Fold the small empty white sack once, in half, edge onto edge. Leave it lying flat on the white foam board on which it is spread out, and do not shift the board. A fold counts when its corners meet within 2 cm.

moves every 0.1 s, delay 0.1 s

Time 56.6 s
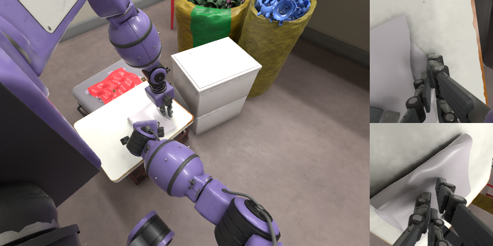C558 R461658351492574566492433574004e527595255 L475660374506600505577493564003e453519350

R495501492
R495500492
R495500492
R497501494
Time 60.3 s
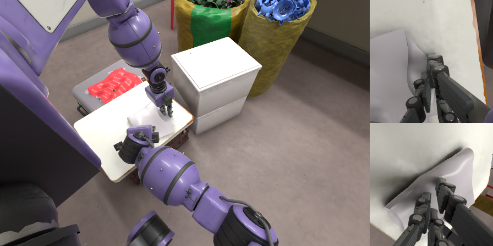C558 R457655345492574566492433574004e527598252 L475660374506600505577493564003e453519350

R503475497e511495505
R505478495e511498502
R504487497e506499501
R501495500
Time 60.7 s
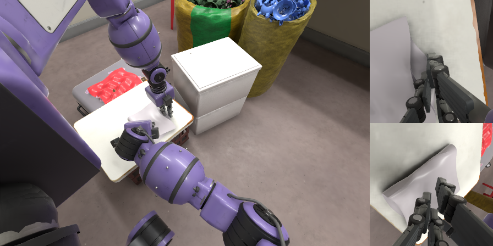C558 R459645344492574566492433574004e532597253 L475660374506600505577493564003e453519351

hold
hold
hold
R503496497500498500500 L499498500
R508490492500496500500 L499492500
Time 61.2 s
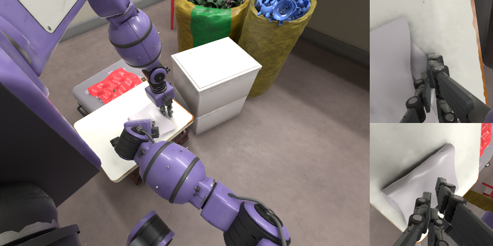C558 R459644343492574566491433574004e532597253 L475660374506600505577493564003e453519350

R516485487500492500500 L500482500
R522483484500488500540e545493495 L501473501
R531483483500484500540e556487495 L498466503499500501500
R534484484500483500540e558483493 L496465503
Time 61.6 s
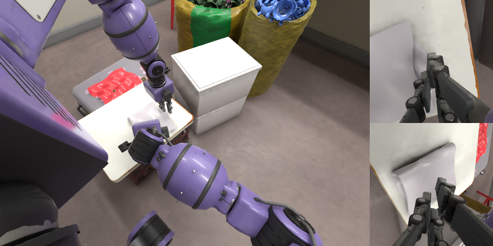C558 R467638337483574565481433571004e545596251 L475651374505600505577493564003e451512350

R522490490500489500540 L497477501499500501500
R507497497499496500540 Le488498500
R502500500499499500540 L498499501499500501540e485504500
R518496498500494500540 L490487506499500501540e468503496
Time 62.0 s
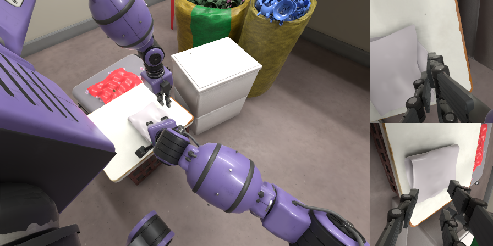C558 R475634334474574562471433569054e561591249 L474643375504600504577495564003e443505348

R536492495500486500540 L481473511499500502540
R543491498500482500540 L473471515499500502540
R542493502500481500535e548456499 L468477516498500501540
R537495506499481500500 L465485515498500501540
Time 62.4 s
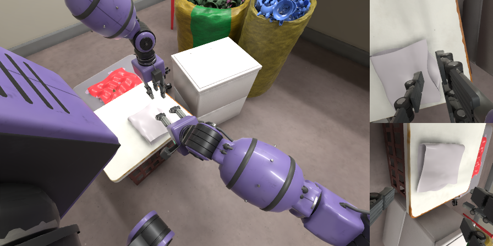C558 R489631333462574556458433561119e576582247 L465633380502600502577497564037e424506345

R532496508499482501500 L466489514498500502540e461520484
R524497508499482501500 L472492511499500502540e477512489
R518497507500484500500 L478495508500500501540
R511497505500488500500 L486497506500500500532
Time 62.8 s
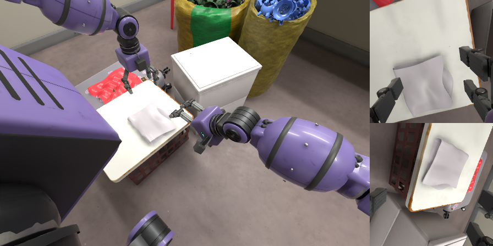C558 R501630336449574543443433547128e589563250 L451628385500600500577500564102e405515338

R507499503500492500500 L493498503
R503500502500495500500e500494503 L498499501
hold
R500500500
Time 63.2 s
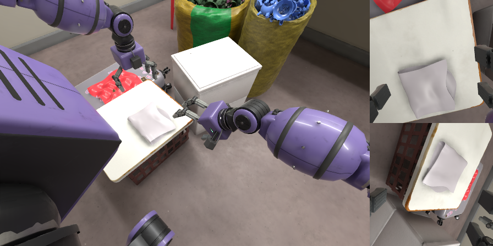C558 R504629337444574537438433540128e590557252 L448627387500600500577500564128e402517336

L500500500
L500500500500500500460
L502501499500499500460
L506502497500497500460
L509505495500496500500
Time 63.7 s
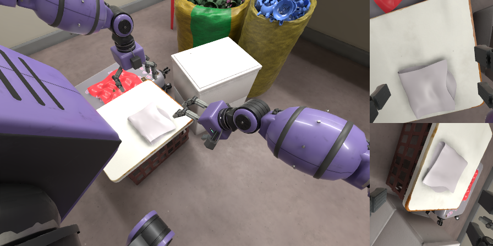C558 R504629337444574537438433541128e590557253 L449627387500600500577500564128e402516336

L510508494500495500460
L512511494500494500460
L514513493500494500460
L513516493500494500460e541481515
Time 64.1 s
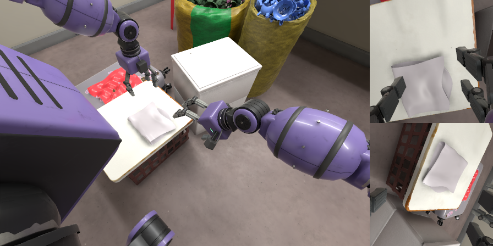C558 R504629337444574537438433541128e590557253 L453631384500600500571500570088e409513339

L513518493500493500460e544485516
L513521493500493500460e541494513
L513521493500493500463
L511521494500493500500
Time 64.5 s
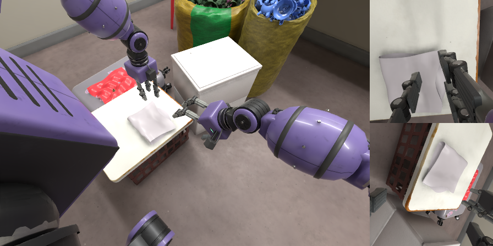C558 R504629337444574537438433541128e590557253 L459638381500600500564500577026e427507346

L509519495500494500500
L506516497500496500500
L504514498500497499500
L502518499
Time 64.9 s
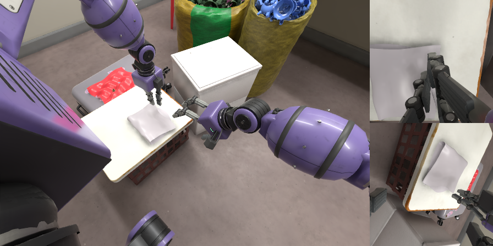C558 R504629337444574537438433541128e590556252 L463647379499600500557501582004e439510349

L500523500501499500500
L500523500
L500518500
R500500500 L499512500
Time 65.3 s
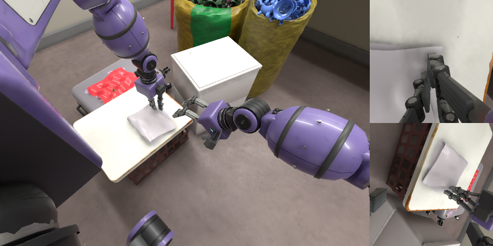C558 R504629337444574537438433541128e590556252 L463656378500600500555500584004e444517350

L500508500
hold
hold
L500502500
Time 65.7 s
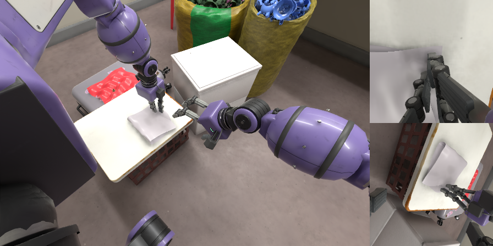C558 R504629337444574537438433541128e590557253 L463659378500600500555500584004e446520350

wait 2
L500497500
L500491500
L500480500
L500471500500501500540
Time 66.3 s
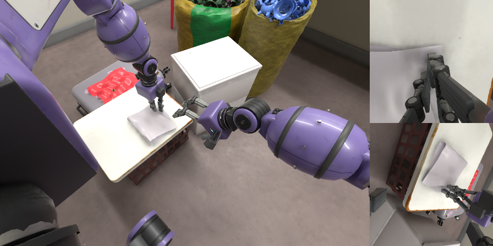C558 R504629337444574537438433541128e590556252 L463658378500600500555500584004e445518350

L498463502500503500540e479472495
L494459504499506500540
L488461506499509500540
L483467507499510500540
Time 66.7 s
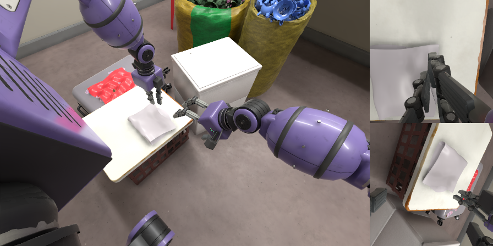C558 R504629337444574537438433541128e590557253 L462643380500600501559499581010e435508348

L480474509499510500540
L478480511500510501540e446524480
L479486510500508501540
L482490509500507501540
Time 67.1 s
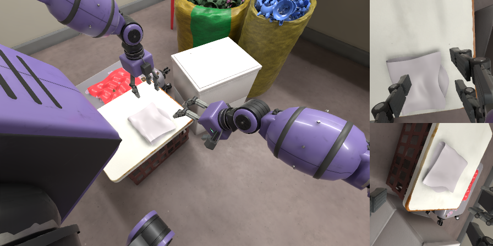C558 R504629337444574537438433541128e590557252 L455631384501600500571499571077e409513340

L488493507500506500533
R500500500 L492496505500505500500
L496499502
L499499501
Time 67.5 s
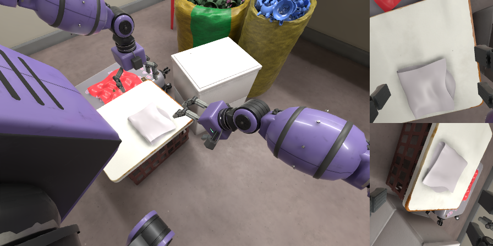C558 R504629337444574537438433541128e590557253 L449627387500600500577500564128e402517336

hold
hold
hold
hold
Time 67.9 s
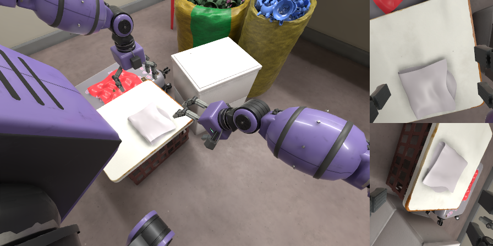C558 R504629337444574537438433541128e590557252 L448627387500600500577500564128e402517336

hold
hold
hold
hold
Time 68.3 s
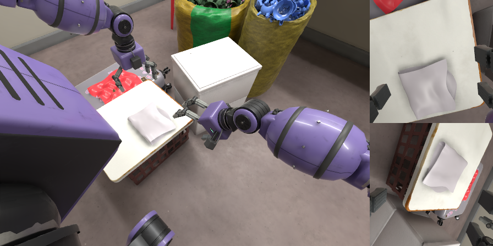C558 R504629337444574537438433541128e590557252 L448627387500600500577500564128e402517336

hold
hold
hold
hold
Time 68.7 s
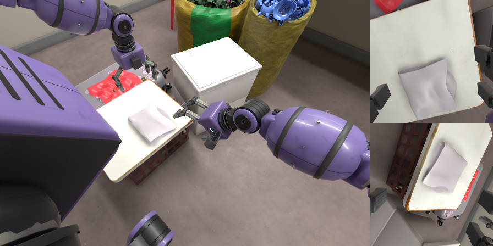C558 R504629337444574537438433541128e590557252 L448627387500600500577500564128e402517336

done
